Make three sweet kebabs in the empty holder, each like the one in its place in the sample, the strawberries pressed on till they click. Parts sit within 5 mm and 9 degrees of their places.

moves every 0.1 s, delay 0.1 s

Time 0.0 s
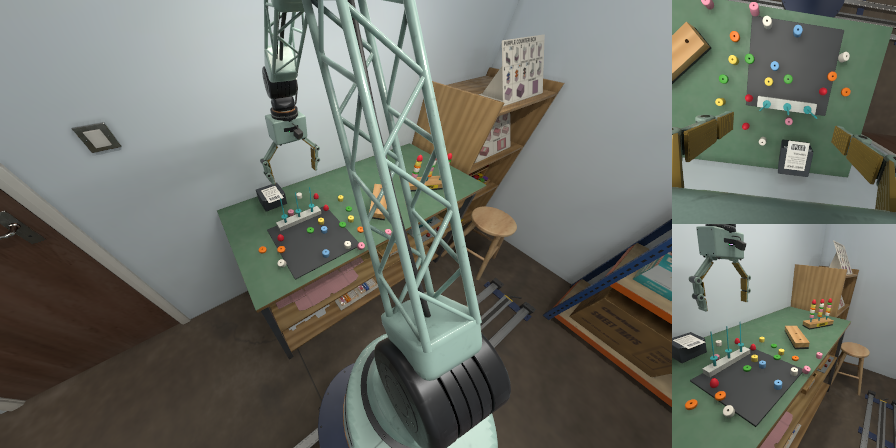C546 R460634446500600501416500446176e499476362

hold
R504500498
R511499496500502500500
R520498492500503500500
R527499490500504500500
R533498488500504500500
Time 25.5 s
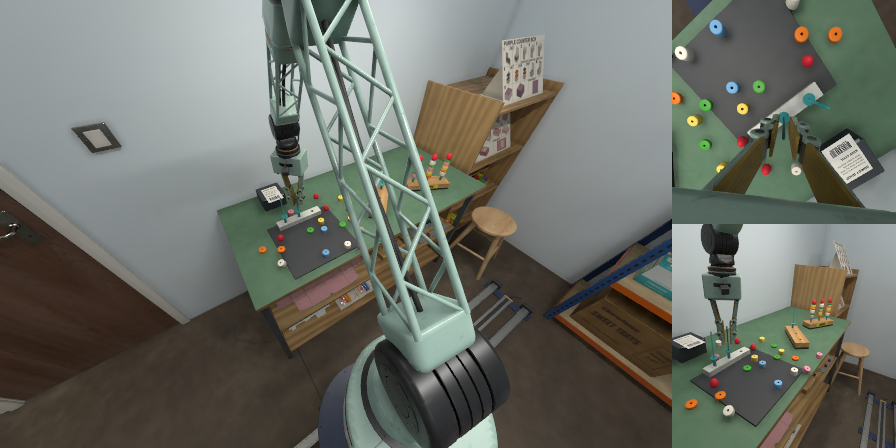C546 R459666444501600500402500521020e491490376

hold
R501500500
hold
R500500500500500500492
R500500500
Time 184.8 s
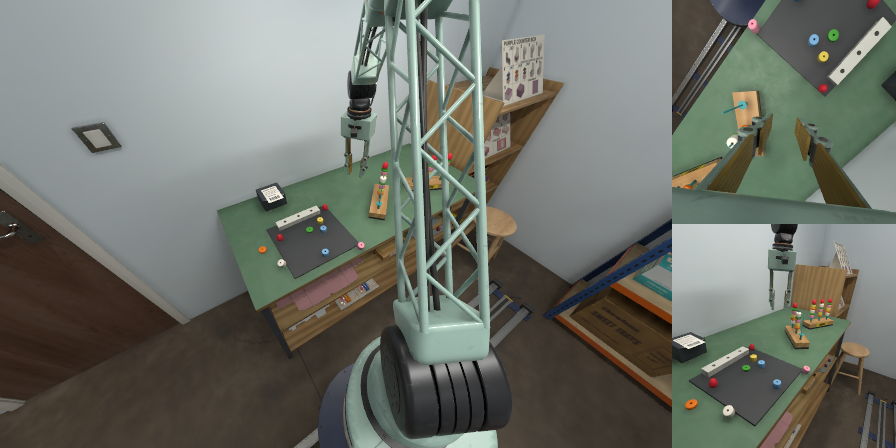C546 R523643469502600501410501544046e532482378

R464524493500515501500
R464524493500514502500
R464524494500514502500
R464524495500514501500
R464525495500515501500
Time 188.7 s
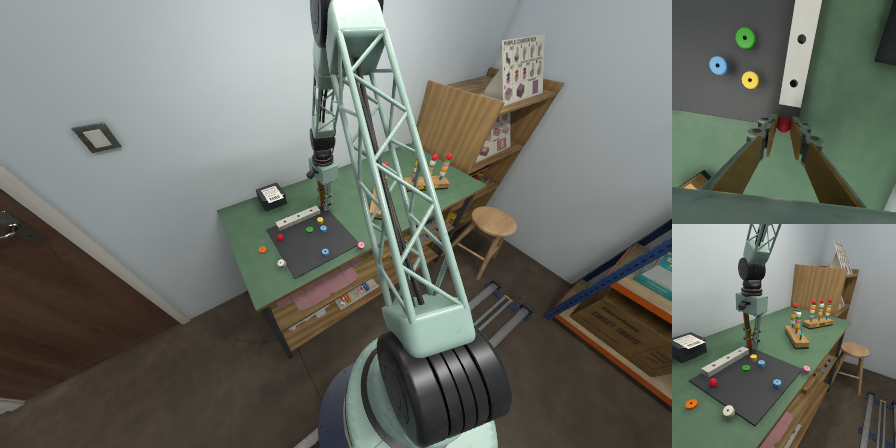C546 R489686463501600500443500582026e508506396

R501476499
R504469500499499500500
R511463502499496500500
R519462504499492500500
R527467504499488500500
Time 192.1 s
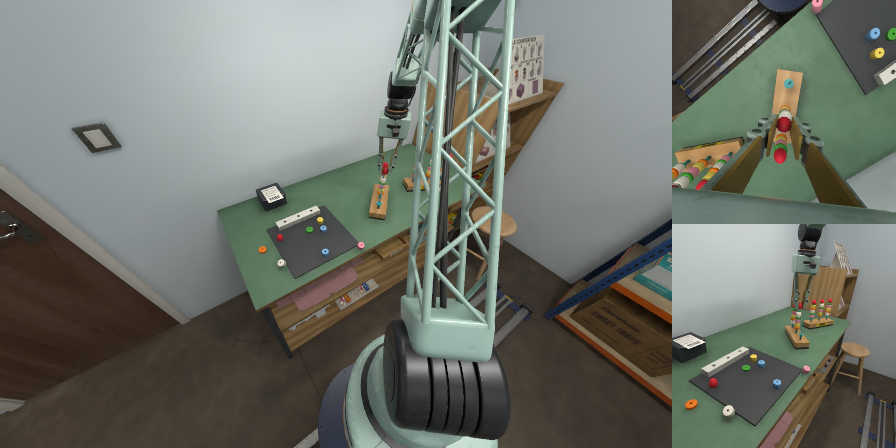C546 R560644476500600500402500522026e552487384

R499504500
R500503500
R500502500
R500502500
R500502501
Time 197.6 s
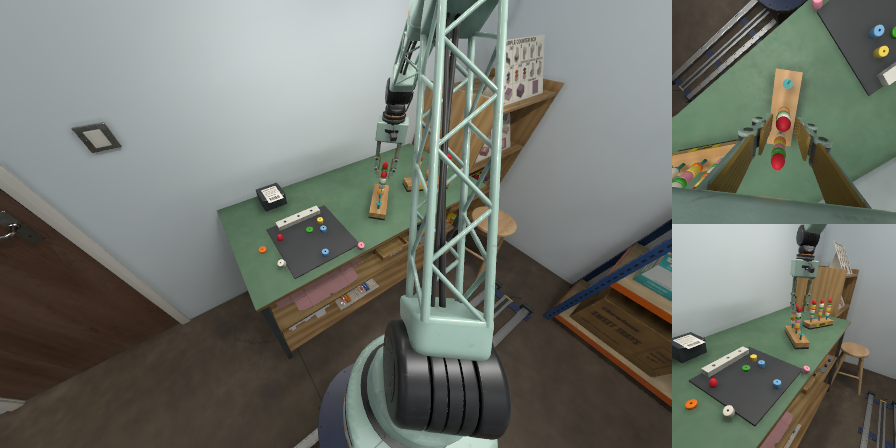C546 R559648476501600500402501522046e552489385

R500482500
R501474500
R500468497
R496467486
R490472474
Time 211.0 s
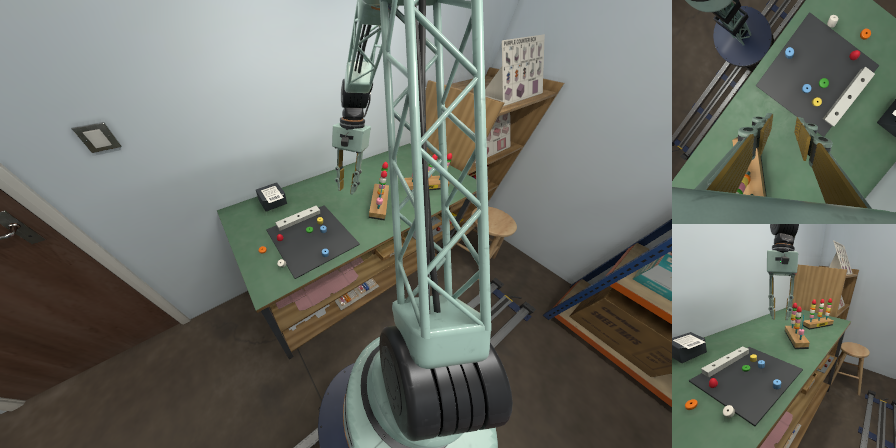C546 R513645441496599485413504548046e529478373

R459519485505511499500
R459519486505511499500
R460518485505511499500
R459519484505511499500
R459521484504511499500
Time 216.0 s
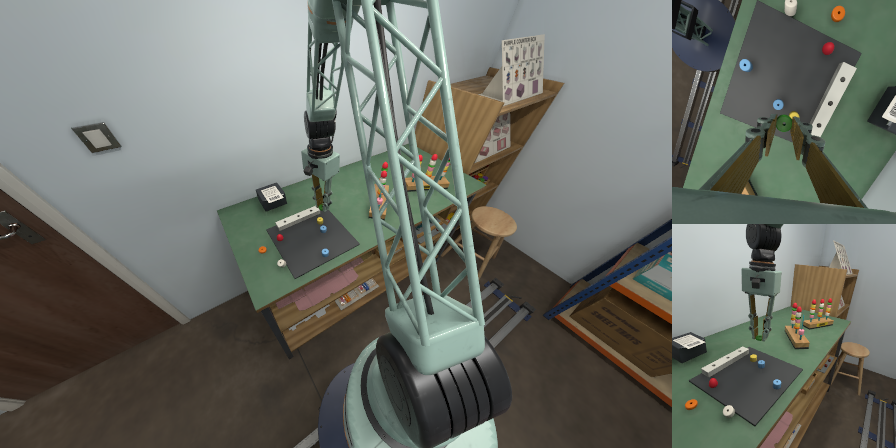C546 R491659432499600500423499564029e512477368

R540482516500489498500
R539482515500489498500
R540481514500488499500
R540481515500488499500
R541481514500488498500
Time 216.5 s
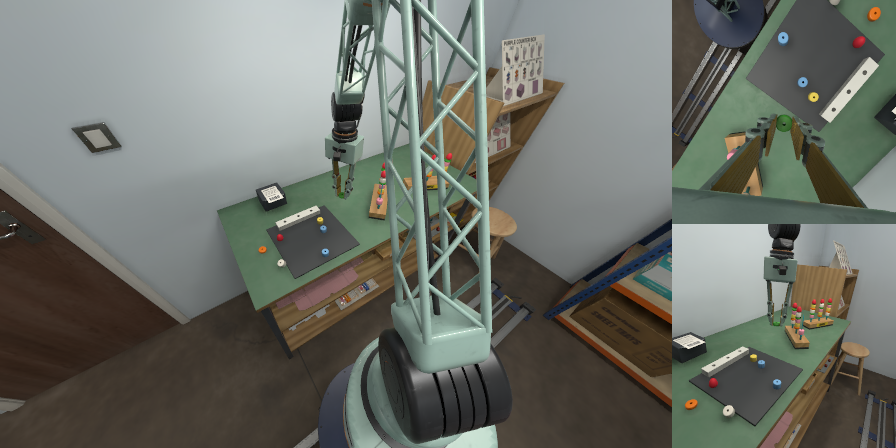C546 R512648441499600500411499545029e526473367

R541483515500489498500
R541484515501489498500
R542488515500490499500
R542491515500492499500
R543496516
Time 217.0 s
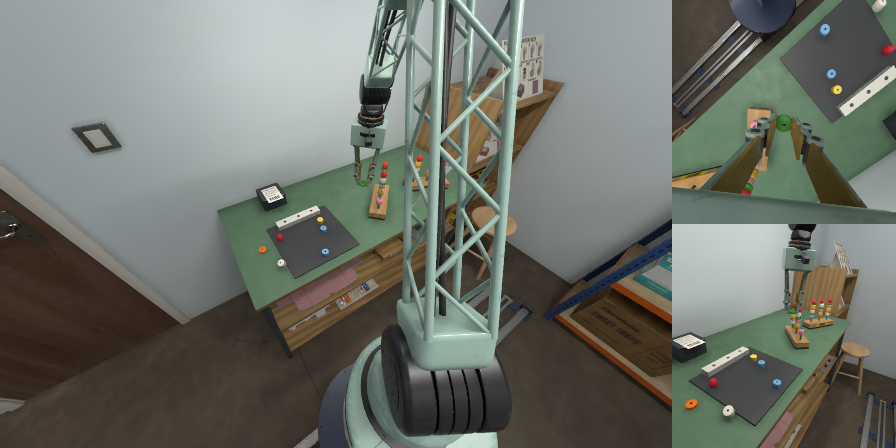C546 R535639449499600500403499525029e539471366

R541499515
R534504513501500498500
R525509509
R515512506
R507512503
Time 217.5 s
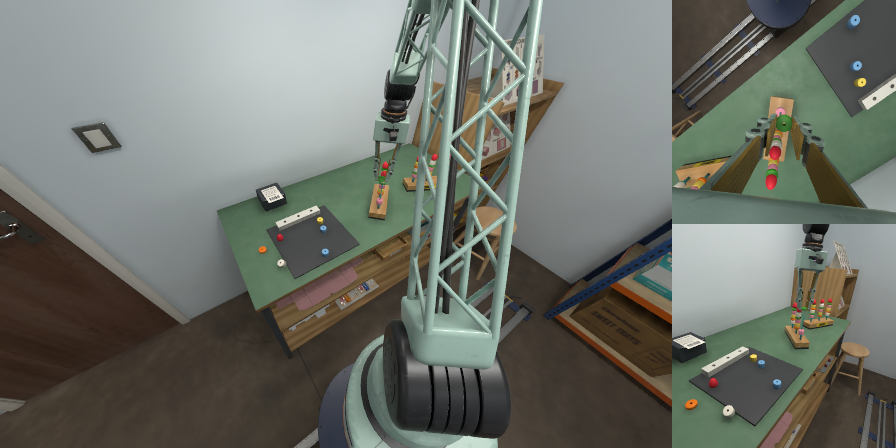C546 R554639456499600500402499521029e549475370

R501508501
R500503500
hold
hold
hold
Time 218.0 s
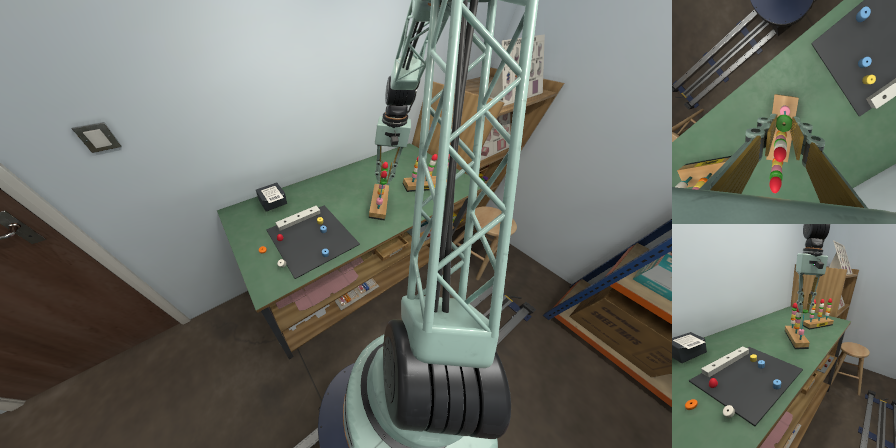C546 R556643457501600500402501521029e550477372

R499502500
R498505499
R499506499
R500506499
R500505500
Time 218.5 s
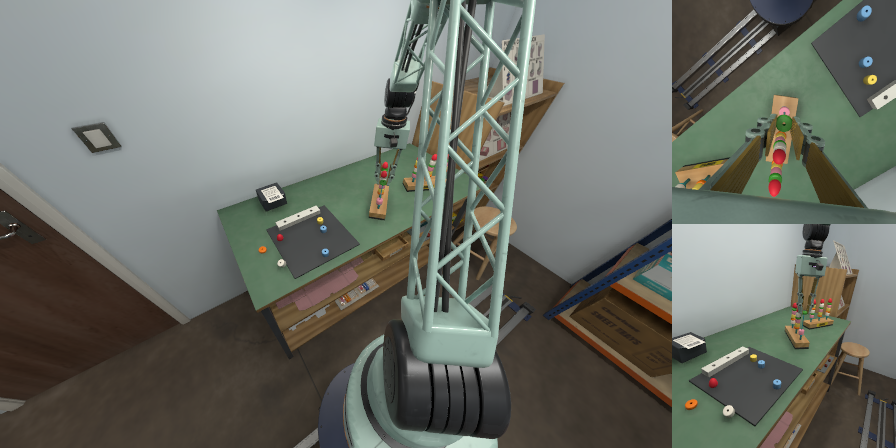C546 R556645457501600500402501522029e549477373

R499504500
R499503500
R500503500
R501504500
R501504499
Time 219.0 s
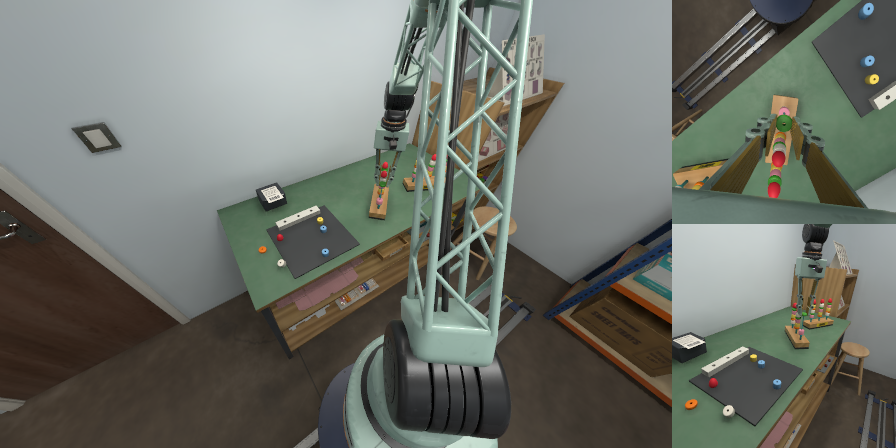C546 R556647457501600500402501522029e549478374

R500504499
R499505500
R499504500
hold
hold
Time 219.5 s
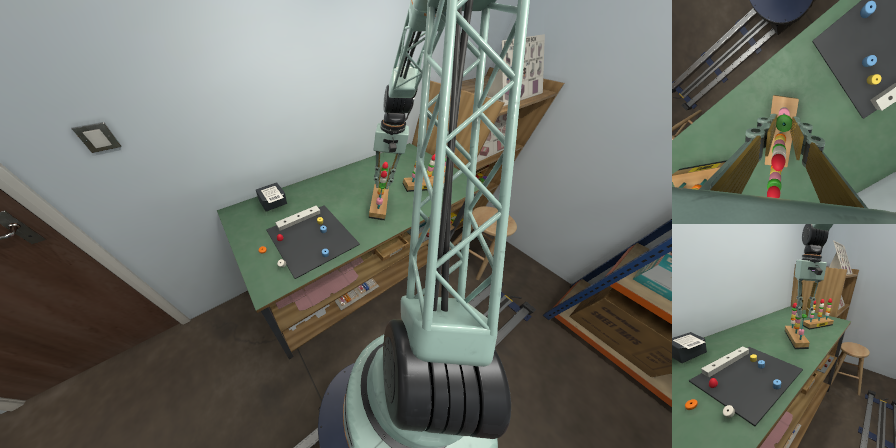C546 R556649457501600500402501522029e550479375

hold
R500505500
R500510500
R500516501
R500518500
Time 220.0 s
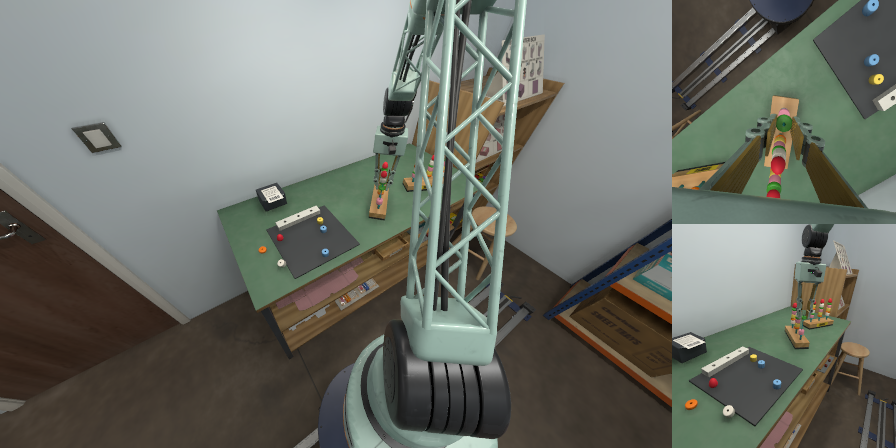C546 R556652457501600500402501522029e550480377

R500522500
R500524500
R500522500
R500517500
R500513500
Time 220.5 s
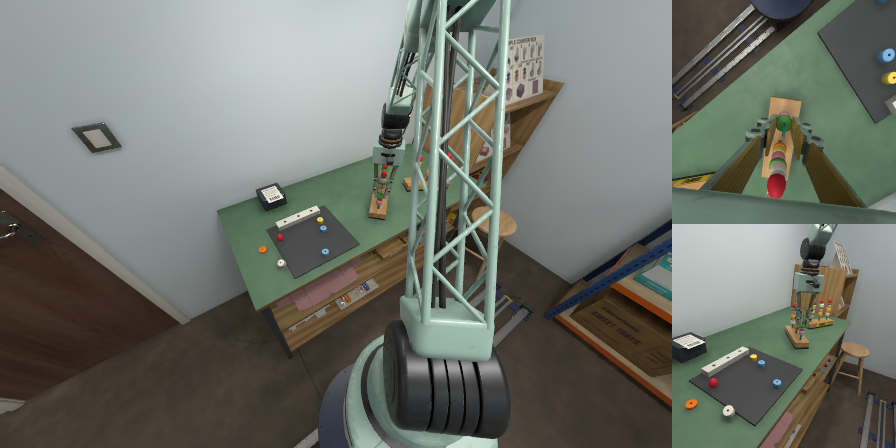C546 R556664457501600500402501522029e550486383

R500509500
R500505500
R500501500500500500517
hold
hold
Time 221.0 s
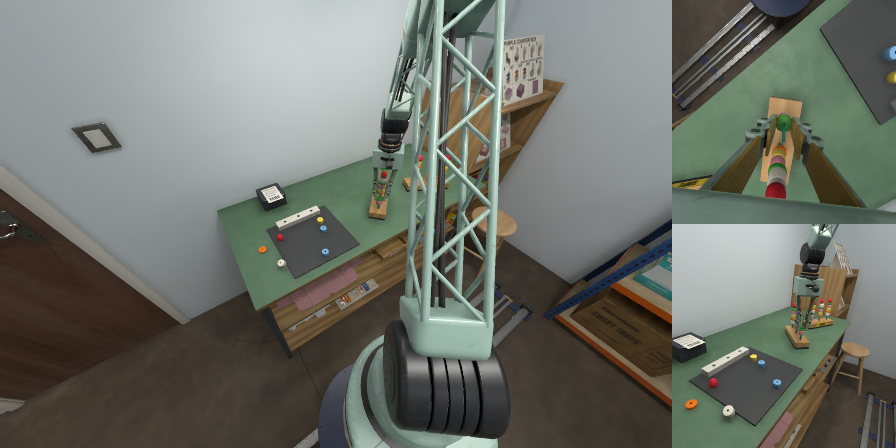C546 R556667457501600500402501522029e550489385

hold
hold
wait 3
R500497500
R500492500
R500487500
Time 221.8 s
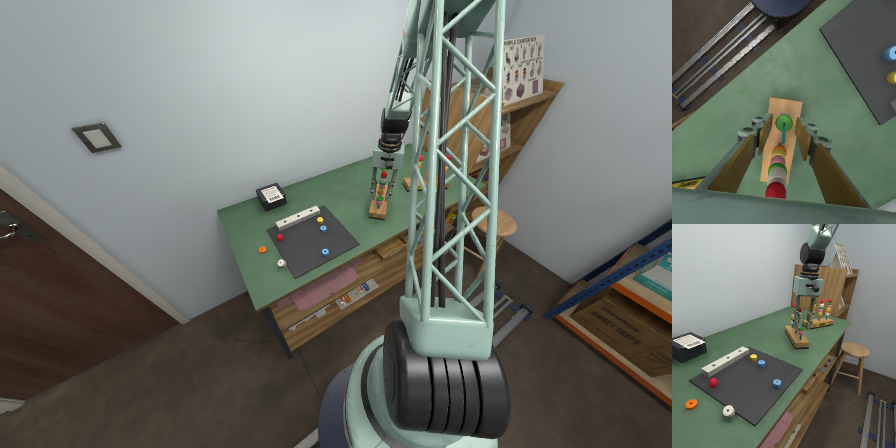C546 R556667457501600500402501522046e550488385

R500482500
R499474500
R499465500
R500457500
R500454499
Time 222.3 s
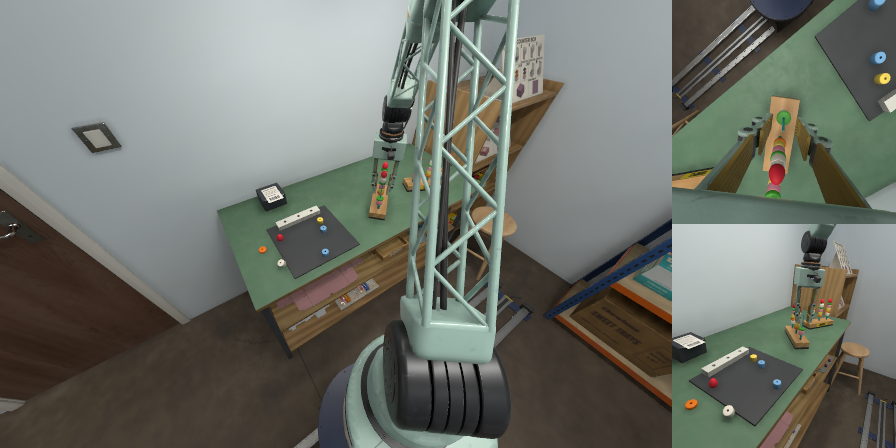C546 R555654457501600501402501522046e550482378

R491458493
R480467485
R469481478
R464494474
R461503473
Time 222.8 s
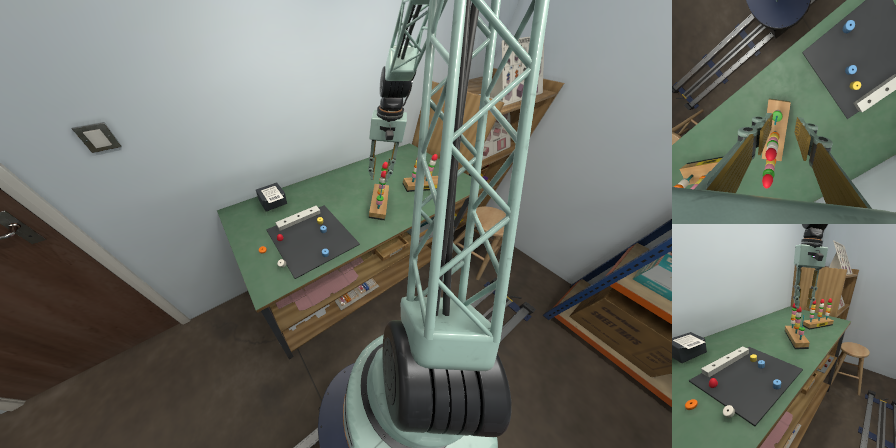C546 R548635451501600501402501522046e545470364

R461506472
R461508471499503501500
R461511471499507501500
R462513472499509502500
R462512473499509502500
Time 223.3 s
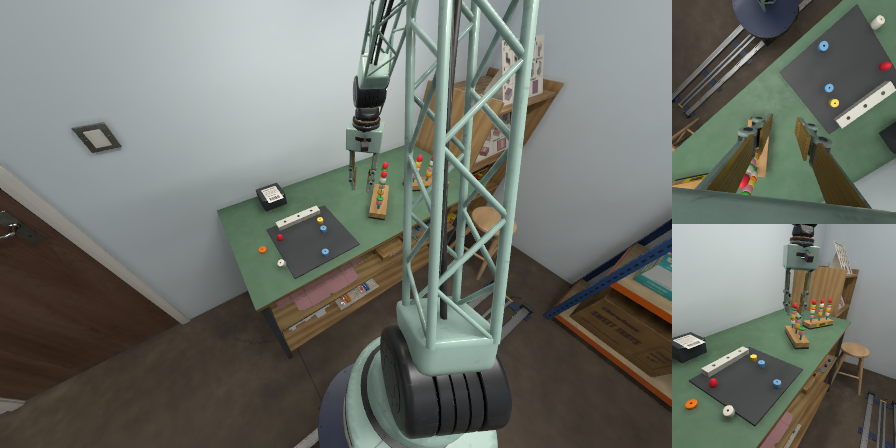C546 R527638436502600501404502526046e533465357

R462511472499508502500
R460512472499508501500
R460514472499509501500
R460514473499509502500
R462514472499508502500
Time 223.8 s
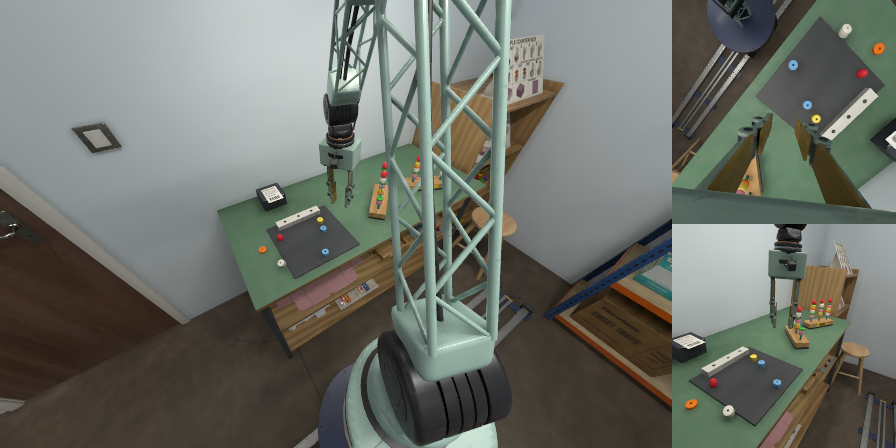C546 R506645420502600501409501542046e521464353

R463514472499508502500
R462514473499509502500
R462513472499509502500
R462513472499508502500
R462514471499508502500
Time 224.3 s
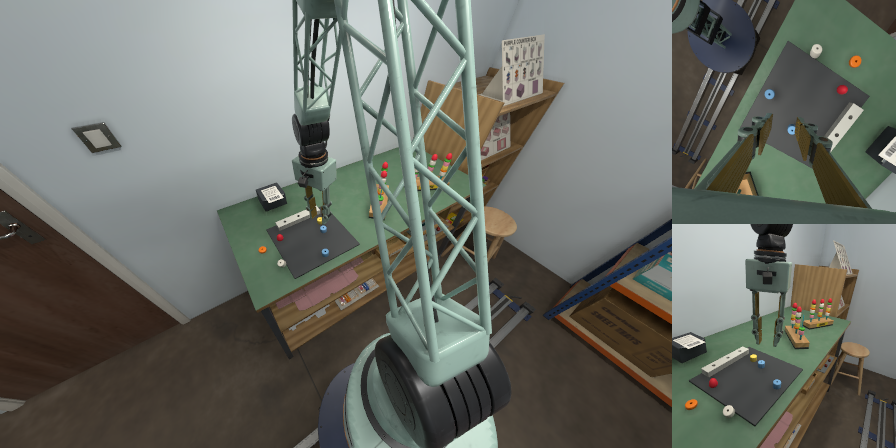C546 R485652405502600501417501556046e507465350

R462515471499509502500
R461514471499509502500
R461514471499508502500
R461514472499508502500
R463518473499506502500
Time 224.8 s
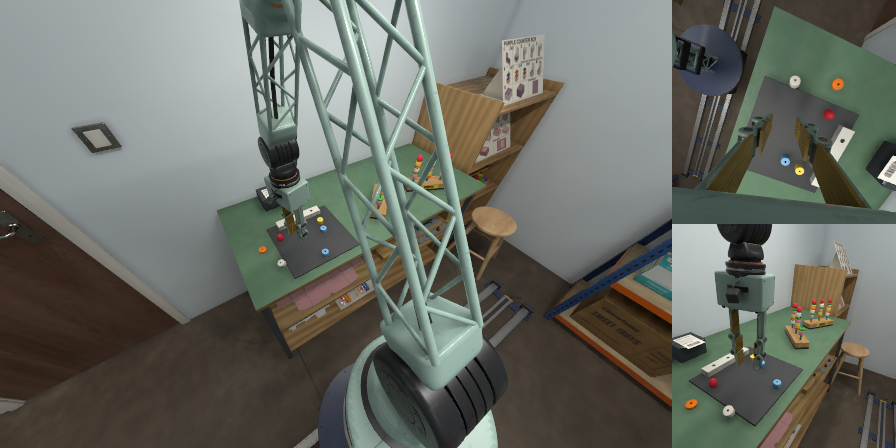C546 R465660389502600502428500569046e491468346

R466524476499503502500
R475533483
R485539489
R494539495
R500533498499500502500
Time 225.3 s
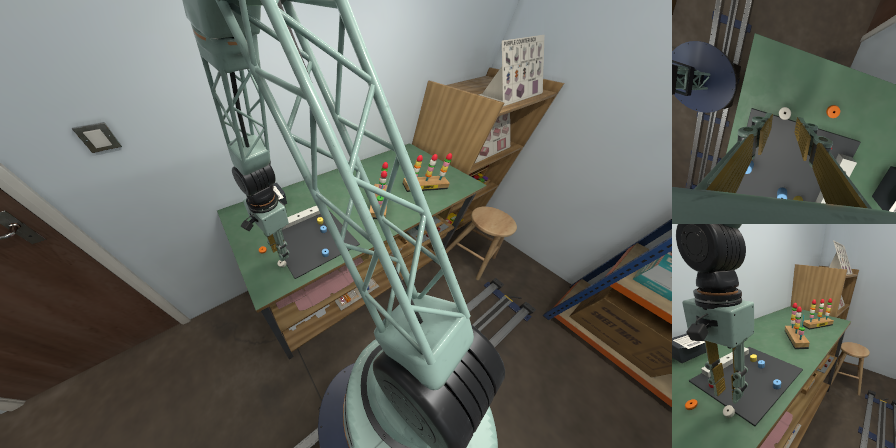C546 R449675378502600501432500573046e473478349

R501524500
R501517500
R500508500
hold
hold
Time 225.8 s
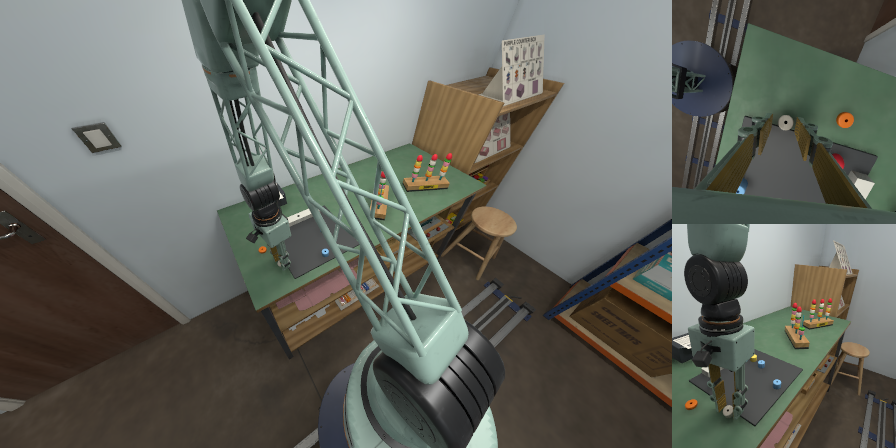C546 R449687378501600500432500573046e467487357

R499502500
R498505500
R498506501
R499504501
R500503501
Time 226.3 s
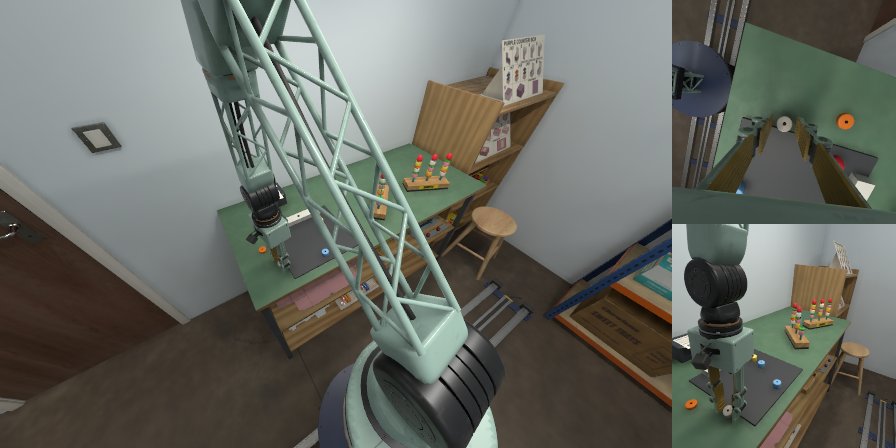C546 R449688378500600500432500573046e466489357

hold
R500501500
hold
R500500500500500500475
hold
hold
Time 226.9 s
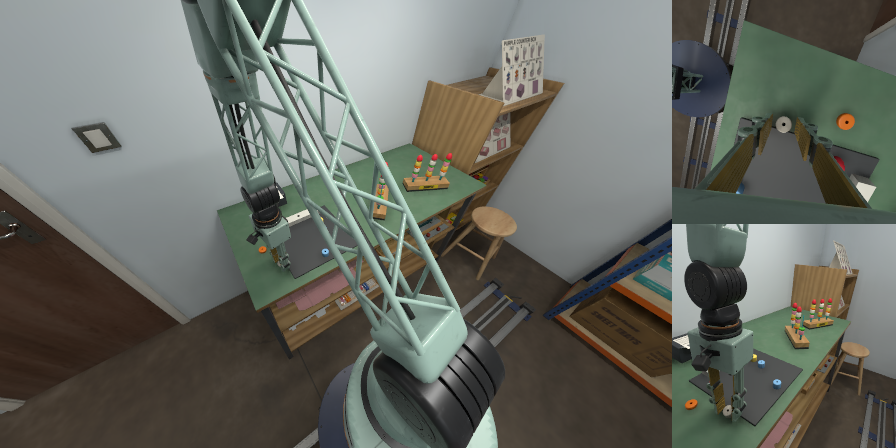C546 R448689378500600500432500573046e466489358

hold
hold
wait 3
R500498500
R500495501
R500491501
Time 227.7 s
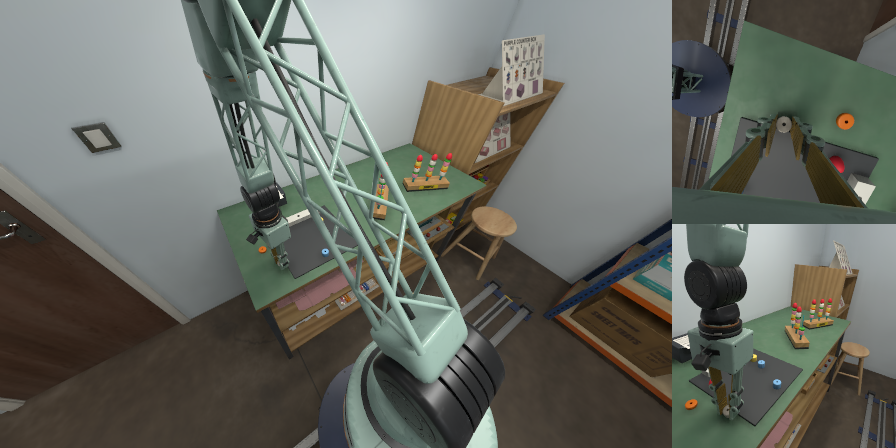C546 R449688378500600500432500573028e466489358

R499487500
R499484500
R500481500
R502475502
R505468504
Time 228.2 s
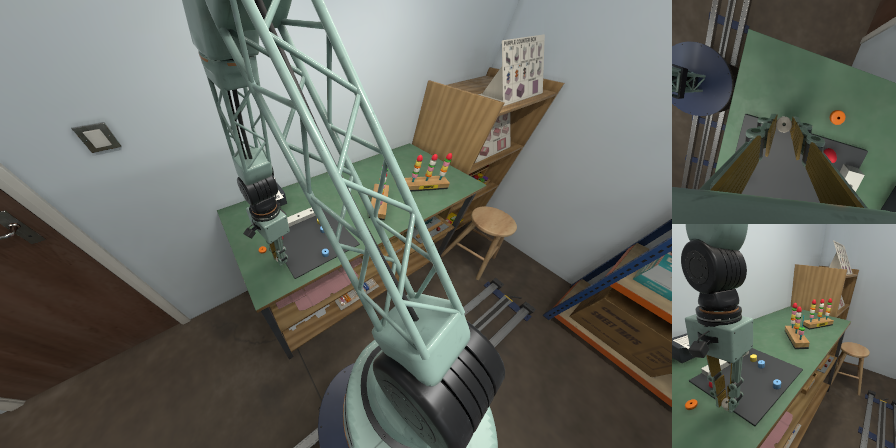C546 R448680378500600501432499573028e470483353

R514466508
R523469514499500499500
R530476521498498500500
R534483526497495500500
R537487528496493501500
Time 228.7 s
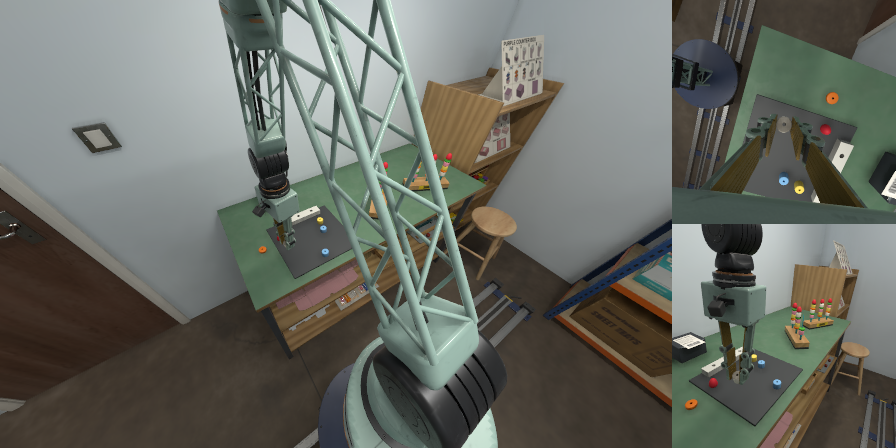C546 R459664386499600499430500571028e485471348

R537487528496493501500
R538487527497493501500
R537489526497492501500
R537488526497492501500
R536489527496493500500
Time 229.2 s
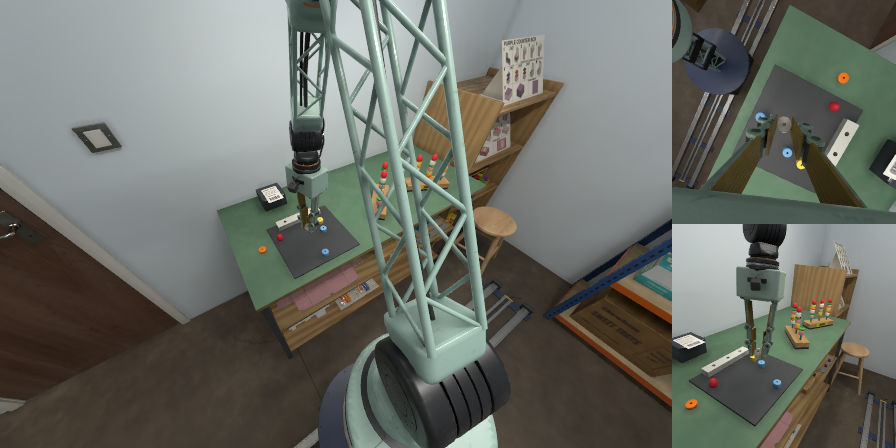C546 R479657401495599491420501560028e504469355

R535488527496493500500
R535488527497492500500
R536487527497492501500
R537487527497493501500
R537488527496493501500
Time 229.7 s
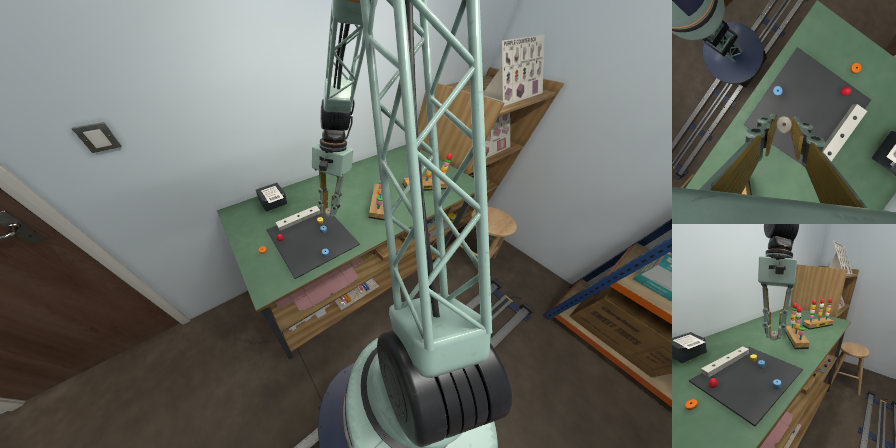C546 R499649416493598483413502548028e519470362

R537487528496492501500
R537488528497492500500
R537488528497492500500
R536488528497493501500
R537488528496493501500
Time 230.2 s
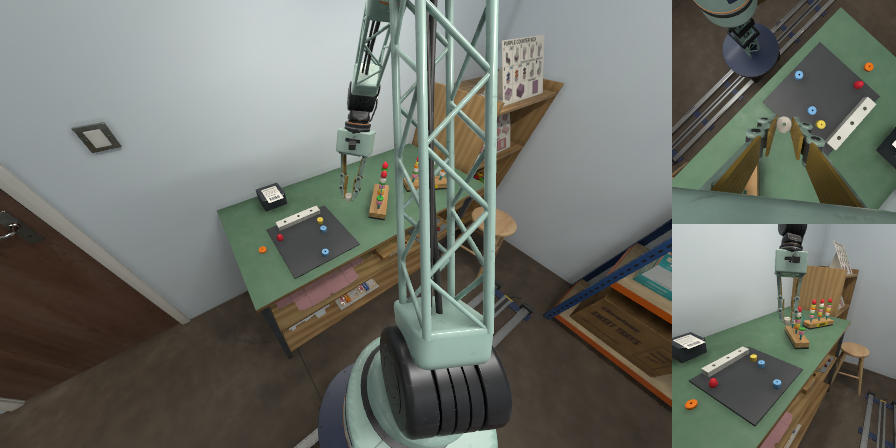C546 R519642431492597475406501535028e532475370

R538489528496492501500
R538491529497492501500
R538494528497493500500
R538498528498495500500
R537500527
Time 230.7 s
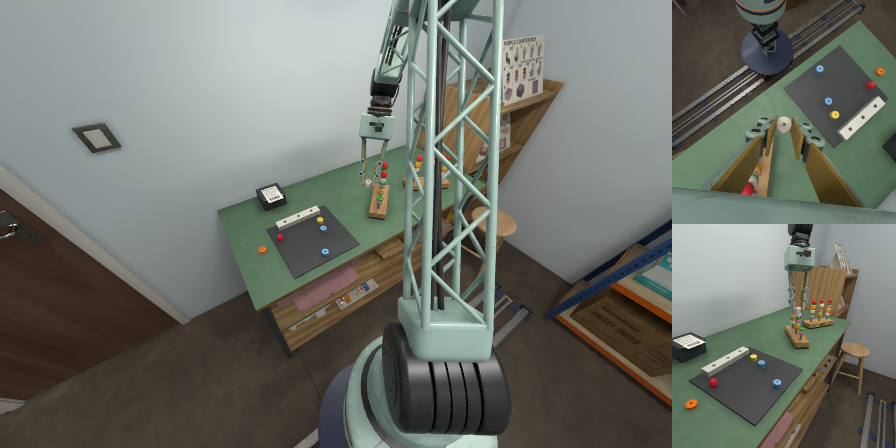C546 R539636446492594468403500523028e543483379

R535502526500499499500
R530506523
R523510518
R513513510
R505514505
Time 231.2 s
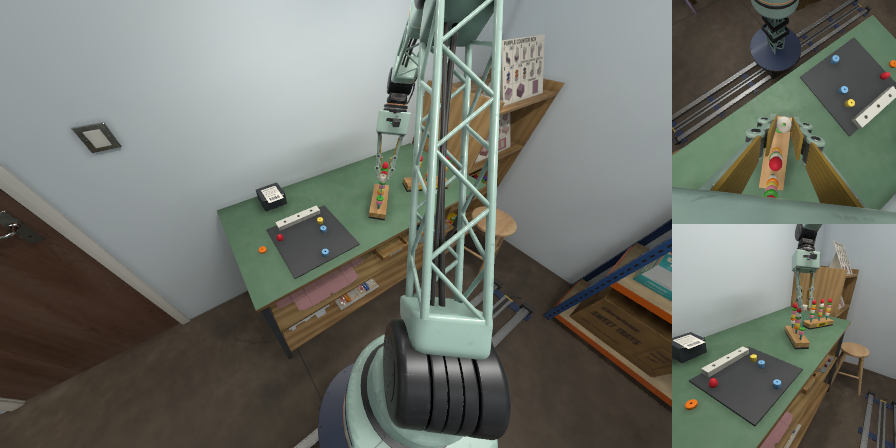C546 R555639458492594466402499521028e553492389

R500510502
hold
hold
hold
hold
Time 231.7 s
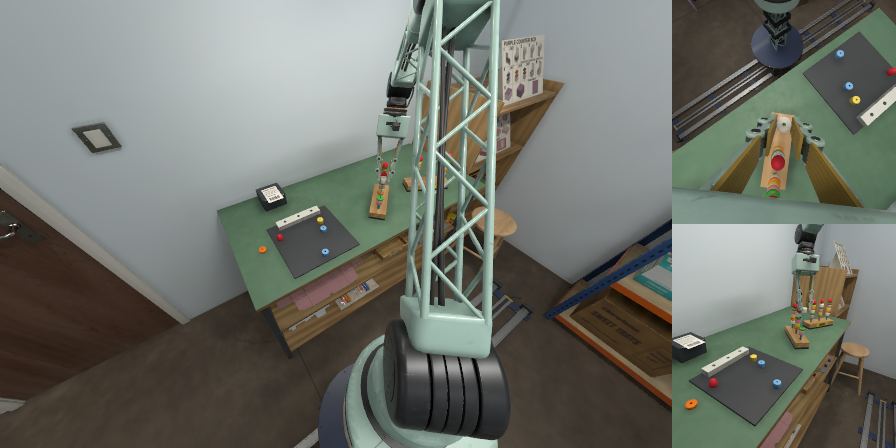C546 R556642458493594467402500521028e553494390

R500501500
R500503500
R500505499
R500506499
R500505500
R500504500
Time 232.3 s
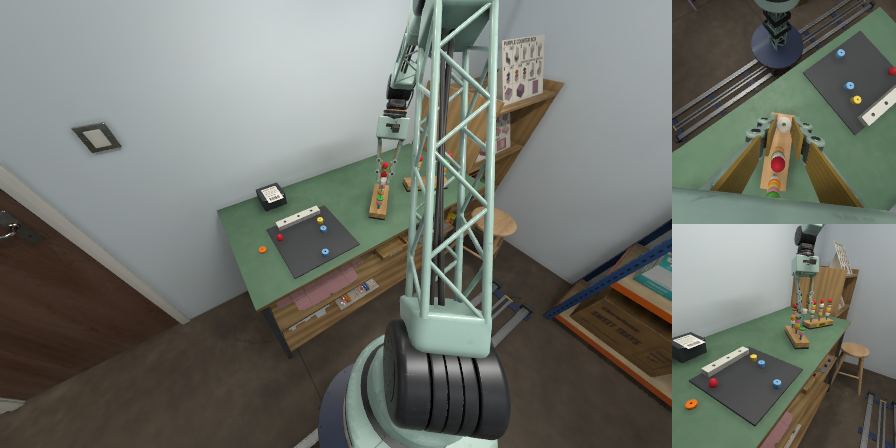C546 R556643458493594467402500521028e553495391

R500504500
R500504500
R500503500
R500503500
R500504500
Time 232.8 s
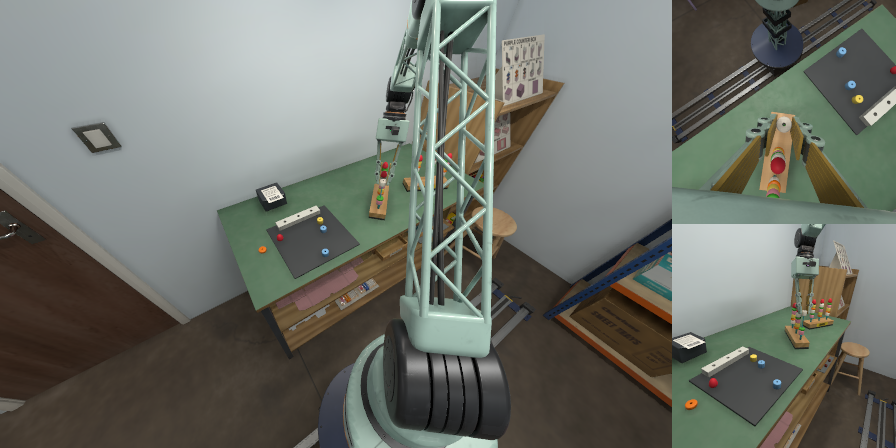C546 R556646458493594467402500521028e553496392

R500506499
R500506499
R500504500
hold
hold
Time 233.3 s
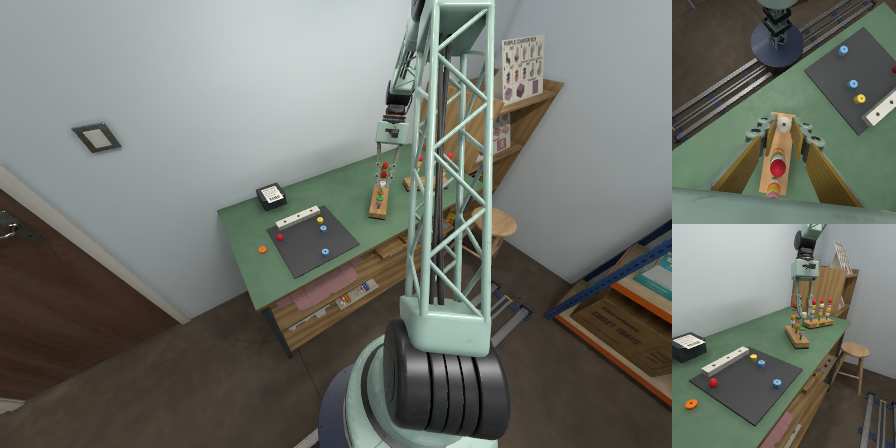C546 R556648458493594467402500521028e553497393

R500505500
R500511500
R500519500
R500522500
R499523500
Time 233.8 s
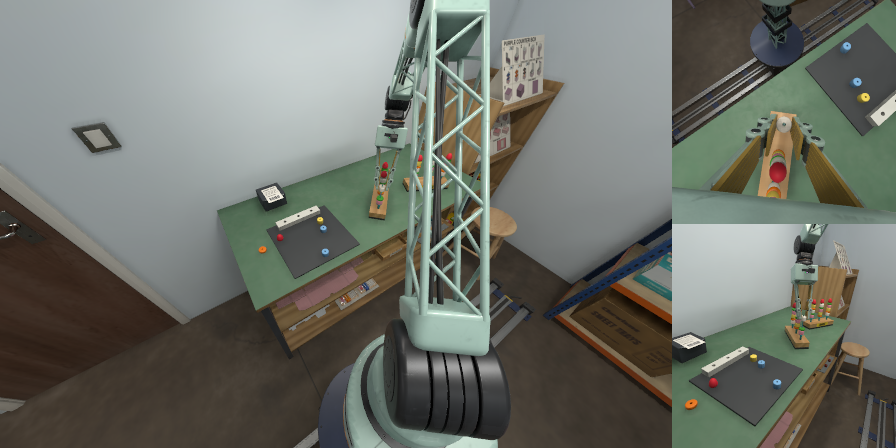C546 R556654458493594467402500521028e554499395

R499521499
R499517499
R500511500
R500506501
R500502500500500500517
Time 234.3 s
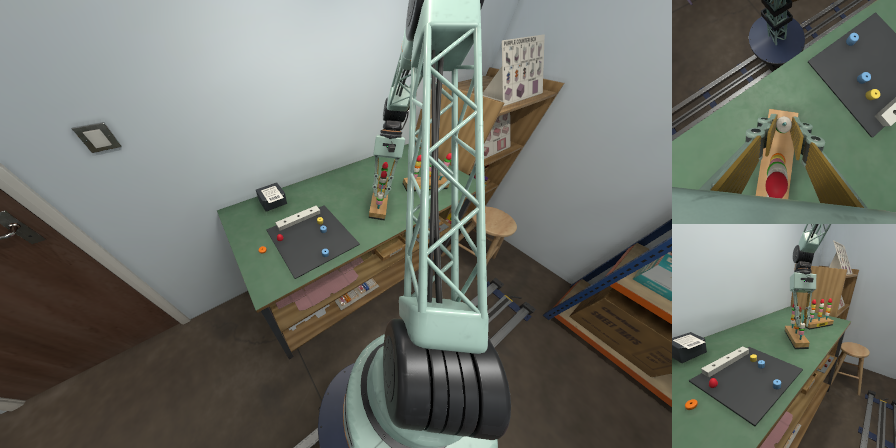C546 R556663458493594467402500521028e554505399

hold
hold
hold
hold
hold
R500496500
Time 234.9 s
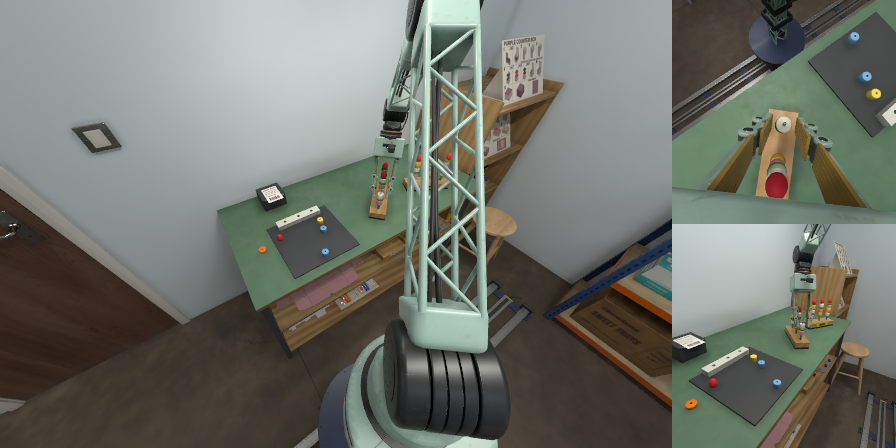C546 R556663458493594467402500521046e554505399

R500492500
R500487500
R500483500
R501474500
R501466500
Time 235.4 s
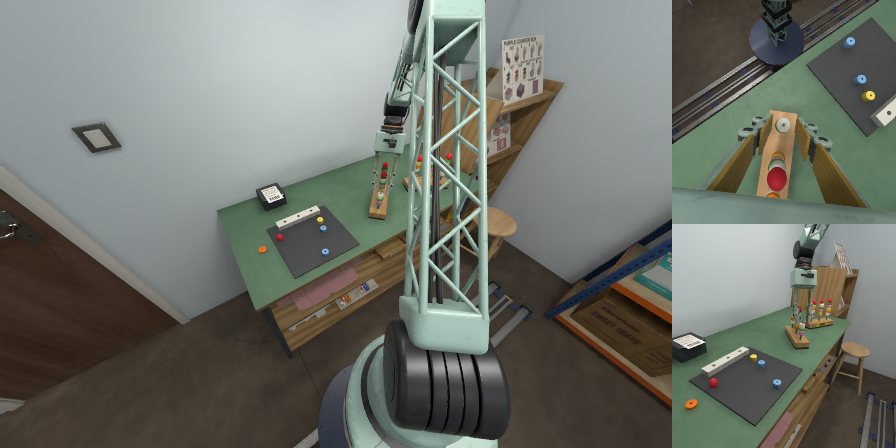C546 R556657458493594467402500521046e554502397

R499459500
R495457500
R482465493
R469477485
R459489481
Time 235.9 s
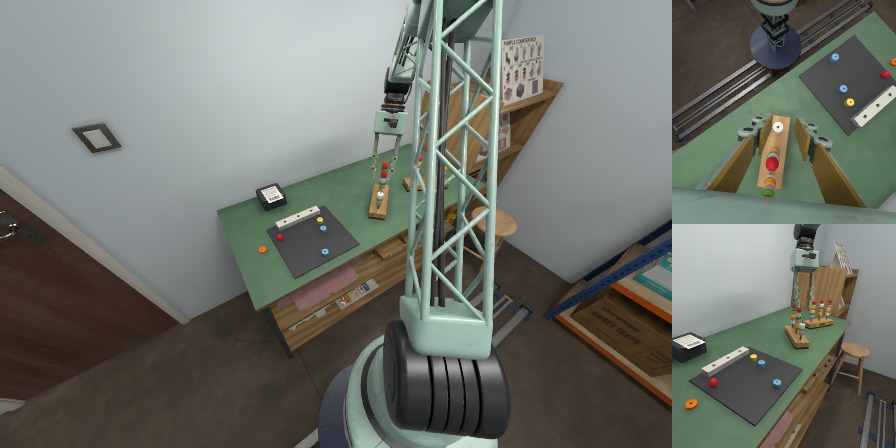C546 R551637456493594468402500521046e551491387

R455497480
R455504481
R457506481
R458508480501500501500
R458509480502500501500
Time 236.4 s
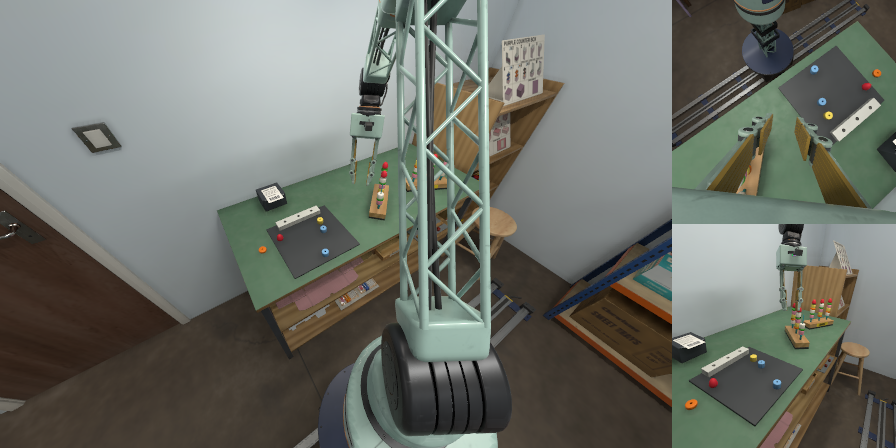C546 R527637445494594468402501521046e538484381

R457510480503501500500
R457513482504501500500
R457513481505500500500
R458513481505500501500
R457513481505500501500
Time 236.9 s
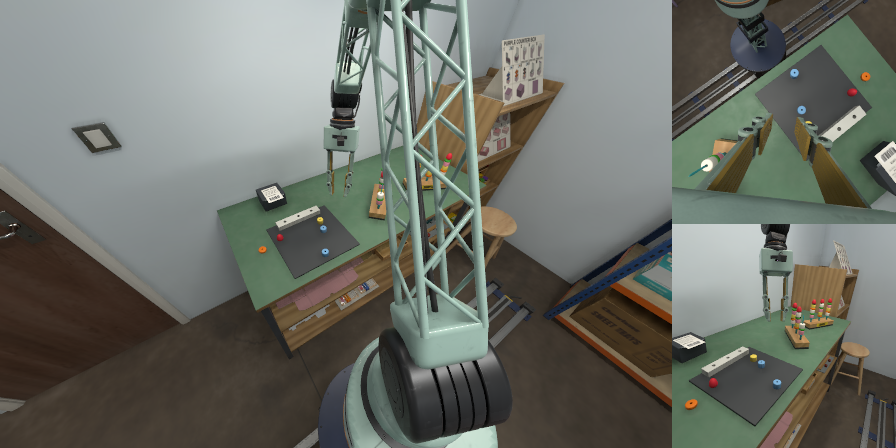C546 R504643434496597475402502521046e524479374

R457513481504500500500
R456511481504500500500
R457511481505500500500
R457511482505501501500
R457513482505501501500
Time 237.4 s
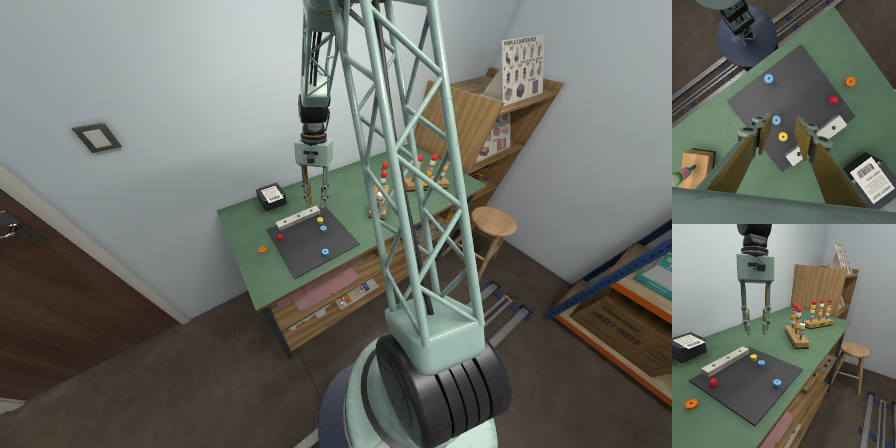C546 R481650424498599483402502521046e509477367

R458513482504500501500
R458512481504500501500
R457512480505500500500
R457512479505500500500
R457511479504500500500
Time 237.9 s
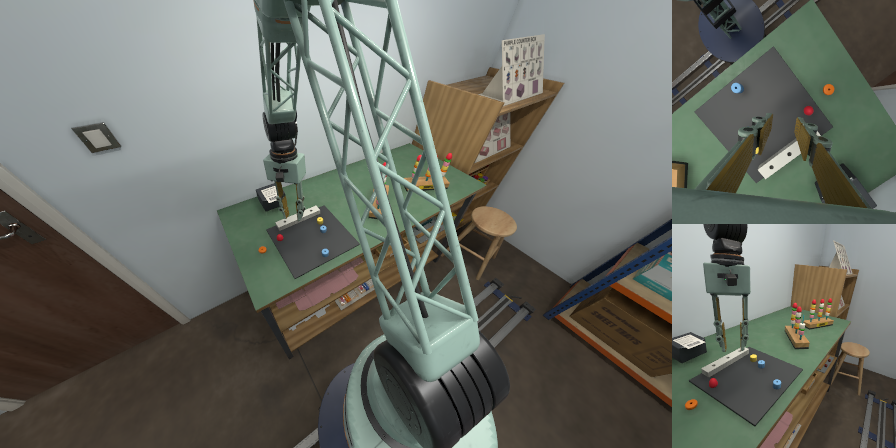C546 R457657413500600492402502521046e493477361

R459512480504500501500
R458513481504500501500
R458515481504500501500
R459519482503500501500
R463523483
